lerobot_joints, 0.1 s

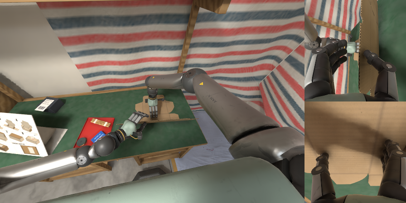R joints 85 4 -127 52 -56 18 -34, 630 -102 758, -1 0 -100, -100 1 1, 126, tips 0 -76 145, 23 74 147, 0 74 147, -23 73 147. L joints 38 54 -88 136 15 -32 62, 426 -15 953, 59 -73 -35, -46 4 -88, 39, tips 0 29 145, 23 -28 147, 0 -28 147, -23 -28 147. Torso joints 745. Base. Head -10 50. Camera 129 -12 1467, 63 -11 -77, -17 -99 0
{"right_j1.pos": 84.6, "right_j2.pos": 4.2, "right_j3.pos": -127.4, "right_j4.pos": 52.2, "right_j5.pos": -55.6, "right_j6.pos": 17.7, "right_j7.pos": -34.1, "right_grip.pos": 100, "right_thumb_x.pos": 0.0, "right_thumb_y.pos": -75.9, "right_thumb_z.pos": 144.8, "right_index_x.pos": 23.0, "right_index_y.pos": 73.9, "right_index_z.pos": 146.5, "right_middle_x.pos": 0.0, "right_middle_y.pos": 73.7, "right_middle_z.pos": 146.8, "right_ring_x.pos": -23.0, "right_ring_y.pos": 73.5, "right_ring_z.pos": 146.6, "left_j1.pos": 37.7, "left_j2.pos": 54.4, "left_j3.pos": -87.7, "left_j4.pos": 135.9, "left_j5.pos": 15.0, "left_j6.pos": -31.8, "left_j7.pos": 62.3, "left_grip.pos": 31, "left_thumb_x.pos": 0.0, "left_thumb_y.pos": 29.4, "left_thumb_z.pos": 144.6, "left_index_x.pos": 23.0, "left_index_y.pos": -27.5, "left_index_z.pos": 146.6, "left_middle_x.pos": 0.0, "left_middle_y.pos": -27.5, "left_middle_z.pos": 146.6, "left_ring_x.pos": -23.0, "left_ring_y.pos": -27.5, "left_ring_z.pos": 146.6, "t1.pos": 745.1, "forward.pos": 0.0, "left.pos": 0.0, "turn_left.pos": 0.0, "pan.pos": -9.9, "tilt.pos": 50.0}

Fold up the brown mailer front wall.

{"right_j1.pos": 83.9, "right_j2.pos": 4.2, "right_j3.pos": -127.5, "right_j4.pos": 52.0, "right_j5.pos": -54.9, "right_j6.pos": 17.0, "right_j7.pos": -33.9, "right_grip.pos": 100, "right_thumb_x.pos": 0.0, "right_thumb_y.pos": -75.5, "right_thumb_z.pos": 145.4, "right_index_x.pos": 23.0, "right_index_y.pos": 71.9, "right_index_z.pos": 147.6, "right_middle_x.pos": 0.0, "right_middle_y.pos": 71.4, "right_middle_z.pos": 147.6, "right_ring_x.pos": -23.0, "right_ring_y.pos": 72.6, "right_ring_z.pos": 146.9, "left_j1.pos": 35.7, "left_j2.pos": 54.1, "left_j3.pos": -89.8, "left_j4.pos": 135.7, "left_j5.pos": 20.8, "left_j6.pos": -29.9, "left_j7.pos": 55.3, "left_grip.pos": 39, "left_thumb_x.pos": 0.0, "left_thumb_y.pos": 36.4, "left_thumb_z.pos": 144.6, "left_index_x.pos": 23.0, "left_index_y.pos": -33.5, "left_index_z.pos": 146.5, "left_middle_x.pos": 0.0, "left_middle_y.pos": -33.5, "left_middle_z.pos": 146.5, "left_ring_x.pos": -23.0, "left_ring_y.pos": -33.5, "left_ring_z.pos": 146.5, "t1.pos": 745.9, "forward.pos": 0.2, "left.pos": 0.0, "turn_left.pos": 0.0, "pan.pos": -10.0, "tilt.pos": 50.0}
